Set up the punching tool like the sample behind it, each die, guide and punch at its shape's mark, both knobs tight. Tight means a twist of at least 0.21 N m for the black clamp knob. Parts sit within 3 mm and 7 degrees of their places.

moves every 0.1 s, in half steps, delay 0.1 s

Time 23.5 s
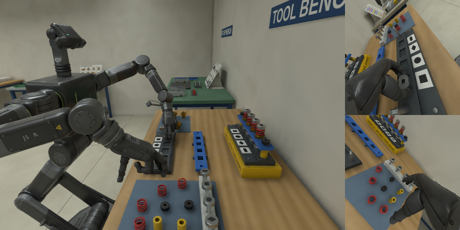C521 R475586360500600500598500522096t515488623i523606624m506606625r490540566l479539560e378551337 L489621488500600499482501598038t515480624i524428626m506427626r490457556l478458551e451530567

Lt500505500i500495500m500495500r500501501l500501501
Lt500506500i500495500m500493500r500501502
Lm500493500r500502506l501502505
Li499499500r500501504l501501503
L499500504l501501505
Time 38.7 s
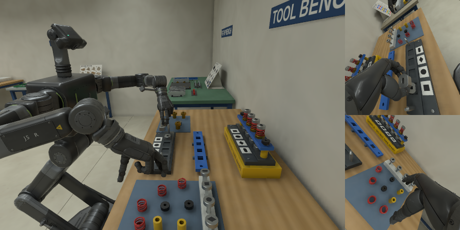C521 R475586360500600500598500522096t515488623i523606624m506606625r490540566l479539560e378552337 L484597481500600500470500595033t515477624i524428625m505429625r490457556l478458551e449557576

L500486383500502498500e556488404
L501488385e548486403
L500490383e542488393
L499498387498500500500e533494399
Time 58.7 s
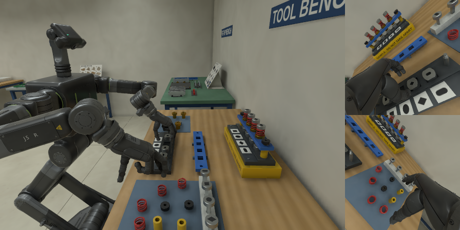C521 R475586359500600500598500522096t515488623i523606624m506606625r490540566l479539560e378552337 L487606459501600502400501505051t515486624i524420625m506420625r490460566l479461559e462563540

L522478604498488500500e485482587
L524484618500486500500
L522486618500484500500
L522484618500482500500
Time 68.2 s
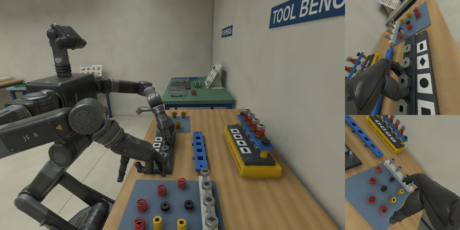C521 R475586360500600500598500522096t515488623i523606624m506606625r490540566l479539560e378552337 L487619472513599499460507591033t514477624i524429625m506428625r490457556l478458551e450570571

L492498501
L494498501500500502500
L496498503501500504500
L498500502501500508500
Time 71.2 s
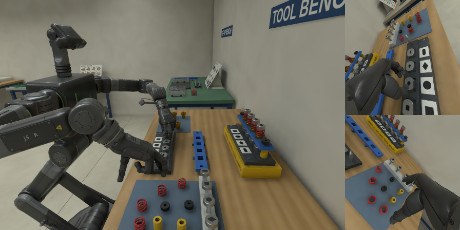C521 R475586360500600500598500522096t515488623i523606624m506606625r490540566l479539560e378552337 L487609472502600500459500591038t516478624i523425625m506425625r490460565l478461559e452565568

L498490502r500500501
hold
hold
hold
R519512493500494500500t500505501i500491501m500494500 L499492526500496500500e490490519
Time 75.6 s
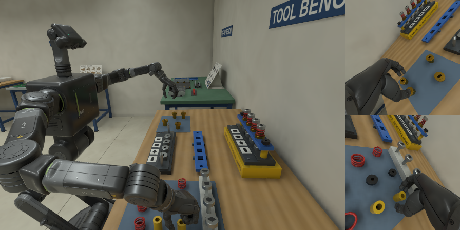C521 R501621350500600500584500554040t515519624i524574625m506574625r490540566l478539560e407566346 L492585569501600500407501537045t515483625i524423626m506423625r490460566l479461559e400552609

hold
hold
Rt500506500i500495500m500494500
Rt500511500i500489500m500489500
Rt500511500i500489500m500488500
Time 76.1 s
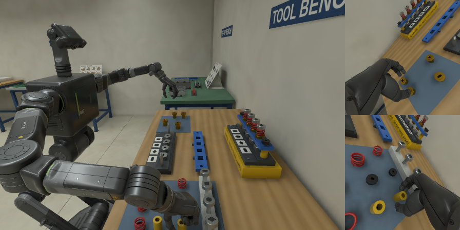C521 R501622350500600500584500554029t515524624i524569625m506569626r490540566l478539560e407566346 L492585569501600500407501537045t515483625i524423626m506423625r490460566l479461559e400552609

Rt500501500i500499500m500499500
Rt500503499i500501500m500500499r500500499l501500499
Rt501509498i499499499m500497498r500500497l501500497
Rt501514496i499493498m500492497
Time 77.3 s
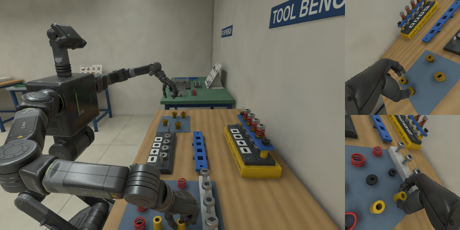C521 R501619349500600500584500554020t516530624i523564625m507565625r490540558l479540553e407564345 L492585569501600500407501537045t515483625i524423626m506423625r490460566l479461559e400552609

R500412500t500508498i500497499r500501499l500501499e497466494
R498408500t500510498i500496499m499494497e499470496
R498424502t500511497m499493497r499501499l500501499e502474498
R498446500t500512497i499496499r499501499l500501499
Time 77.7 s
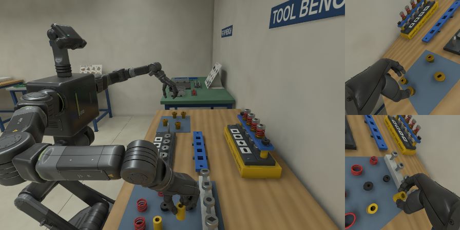C521 R501602350500600500584500554019t516530624i524563625m506564625r490541557l478541552e406558344 L492585569501600500407501537045t515483625i524423626m506423625r490460566l479461559e400552609

R498476500t500513497i499495499m500492497
Rr500502499
R500498500
hold
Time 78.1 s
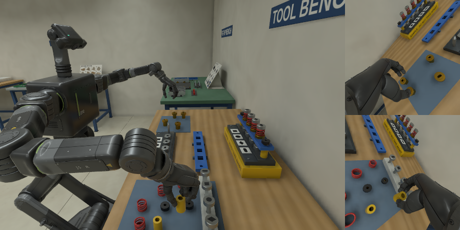C521 R501600349500600500584500554018t515530624i524563625m506564625r490543556l478542551e407557344 L492585569501600500407501537045t515483625i524423626m506423625r490460566l479461559e400552609

R499496504
R496496531
R494496559
R490496592
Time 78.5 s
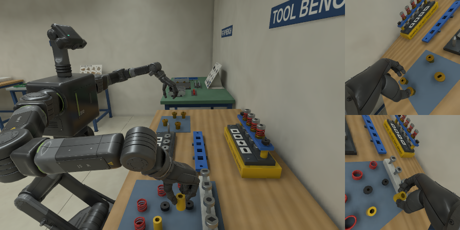C521 R500600355500600500584500554018t515530624i524563625m506564625r490543556l478542551e406557344 L492585569501600500407501537045t515483625i524423626m506423625r490460566l479461559e400552609

R489494610
R488494625502500500500
R492492622e515492506
R492492624
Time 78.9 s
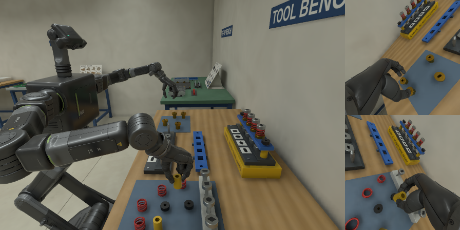C521 R499599378500600501584500554018t515530624i524563625m506564625r490543556l478542551e406557344 L492585569501600500407501537045t515483625i524423626m506423625r490460566l479461559e400552609

R492492620
R490496620
R492494618
R490492622502500502500
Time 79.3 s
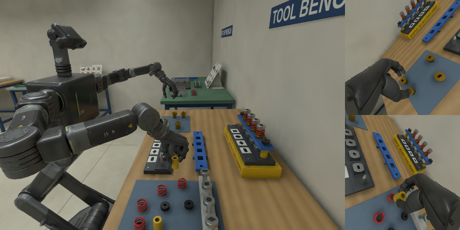C521 R497598402500600501584500554018t515530624i524563625m506564625r490543556l478542551e412557347 L492585569501600500407501537045t515483625i524423626m506423625r490460566l479461559e400552609

R490490622e555494535
R490490620e558494541
R490490620e561492546
R490492622e566496556
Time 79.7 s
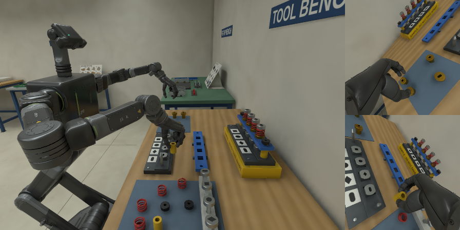C521 R496597427499600501584500554018t515530624i524563625m506564625r490543556l478542551e424556355 L492585569501600500407501537045t515483625i524423626m506423625r490460566l479461559e400552609

R490494620e565496560
R490496620e563498566
R490496618e562496574
R490494622502500500500e562496583 L498498498
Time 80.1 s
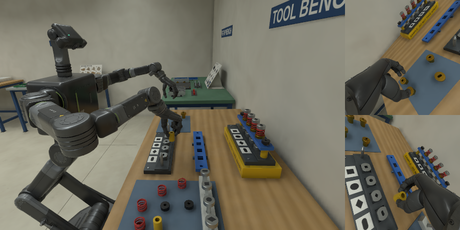C521 R494596451499600501584500554018t515530624i524563625m506564625r490543556l478542551e437555368 L492585569501600500407501537045t515483625i524423626m506423625r490460566l479461559e400552609

R488492623e558494589
R490492620e553494594
R490492618e548494599
R490492620502500500500e542492603
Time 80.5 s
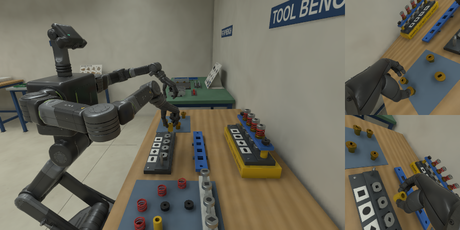C521 R493595476499600502584500554018t515530624i524563625m506564625r490543556l478542551e447554387 L493586569501600500407501537045t515483625i524423626m506423625r490460566l479461559e400552609

R490492618
R489494612
R489496598
R491504572
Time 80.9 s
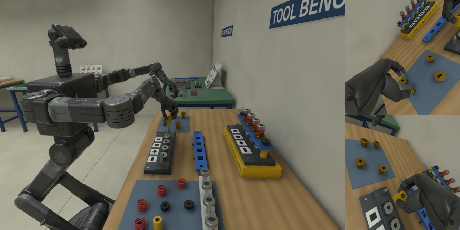C521 R491595498498600502584500554018t515530624i524563625m506564625r490543556l478542551e453553406 L493586569501600500407501537045t515483625i524423626m506423625r490460566l479461559e400552609

R494508545
R496506519
hold
R498498498
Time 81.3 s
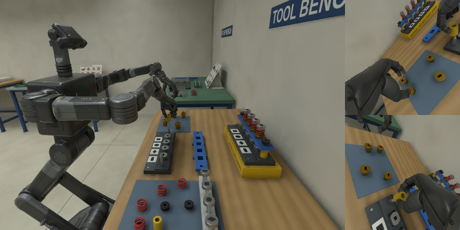C521 R490596505499600502584500554018t515530624i524563625m506564625r490543556l478542551e454554412 L493586569501600500407501537045t515483625i524423626m506423625r490460566l479461559e400552609

hold
hold
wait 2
R497496496
R497496494
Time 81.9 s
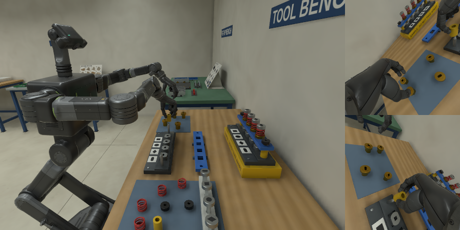C521 R490597504499600502584500554018t515530624i524563625m506564625r490543556l478542551e454554412 L493586569501600500407501537045t515483625i524423626m506423625r490460566l479461559e400552609

hold
hold
hold
R494506499500500502500
R492512499
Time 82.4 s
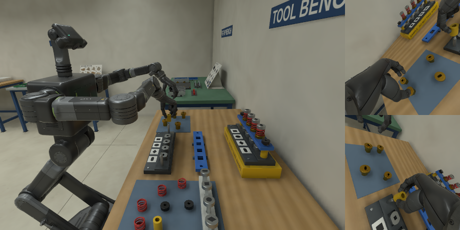C521 R490596504499600503584500554018t515530624i524563625m506564625r490543556l478542551e454555412 L492586569501600500407501537045t515483625i524423626m506423625r490460566l479461559e400552609

R492518499e501504504
R496518499
R498522498
R498524498500500500500
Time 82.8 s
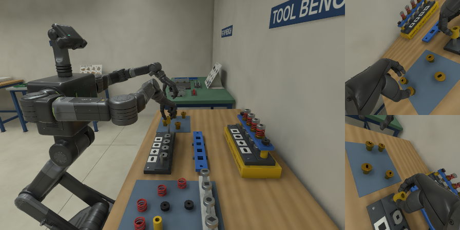C521 R489601504498600502584501554018t515530624i524563625m506564625r490543556l478542551e454556412 L492586569501600500407501537045t515483625i524423626m506423625r490460566l479461559e400552609

R498522498
R498514498
R498510500
R498510498t499513496
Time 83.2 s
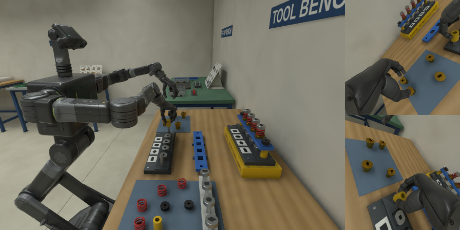C521 R489605504498600502584501554018t515530624i524563625m506564625r490543556l478542551e453559412 L493586569501600500407501537045t515483625i524423626m506423625r490460566l479461559e400552609

R498510498
R498510498
hold
hold
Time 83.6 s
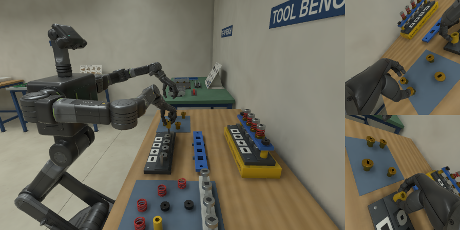C521 R489608504497600502584501554018t515530624i524563625m506565625r490543556l478542551e453560412 L492586569501600500407501537045t515483625i524423626m506423625r490460566l479461559e400552609

hold
R500510498
R500524498
R500532498
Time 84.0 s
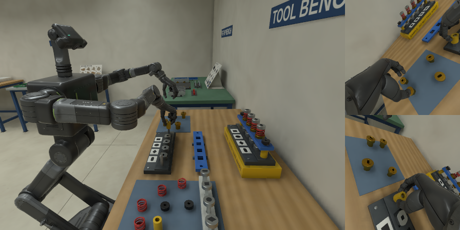C521 R489609504498600502584501554018t514530624i524563625m506564625r490543556l478542551e453561412 L492586569501600500407501537045t515483625i524423626m506423625r490460566l479461559e400552609

R500530498
R500524498
R498518498t500510497i499497499m500494498
Rt500504499i500499500m500498500
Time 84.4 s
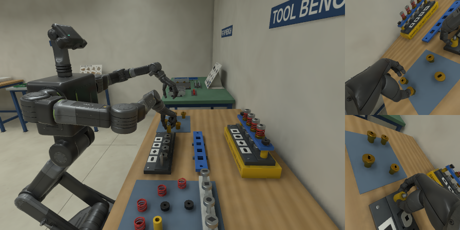C521 R489615504498600502584501554018t514530624i524563625m506564625r490543556l478542551e453565412 L492586569501600500407501537045t515483625i524423626m506423625r490460566l479461559e400552609

Rt500499500i500501500m500501500
Rt500499500i500502500
Rt500499500i500502500m500502500
Rt500498500i500503500m500503500
Rt500494500i500506500m500506500r500499501l500499501
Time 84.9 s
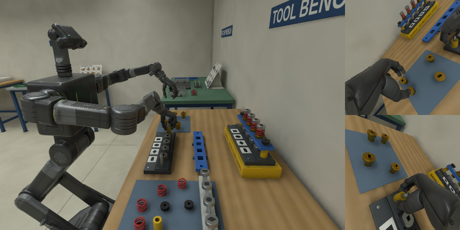C521 R489616504498600502584501554023t514528624i524565625m506566625r490543556l478542551e453565412 L492586569501600500407501537045t515483625i524423626m506423625r490460566l479461559e400552609

Rt500494500i500506500r500499502l500500503
Ri500505500r500498506l500499504
Rr500499504l501497504
Rt501499500r500497504l501498505
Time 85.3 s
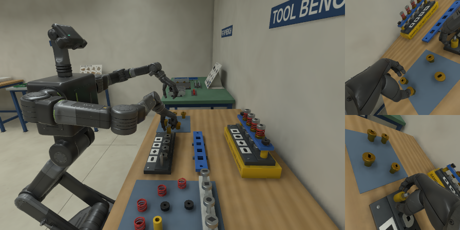C521 R489616504498600502584501554035t514522624i524572625m506572625r490541560l478541554e453565412 L492586569501600500407501537045t515483625i524423626m506423625r490460566l479461559e400552609

Rr500498504
hold
Rl500500502
Rr500501501
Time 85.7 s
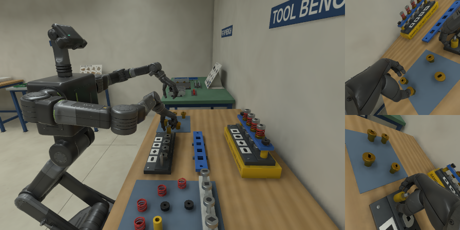C521 R489616504498600502584501554036t515521624i524572625m506572625r490539565l478539560e453565412 L492586569501600500407501537045t515483625i524423626m506423625r490460566l479461559e400552609

Rr500501501
R498484498r500501501
R497458496e504472501
R498430488t500498500i500502500m500502500e505456491
R498412472e503448477
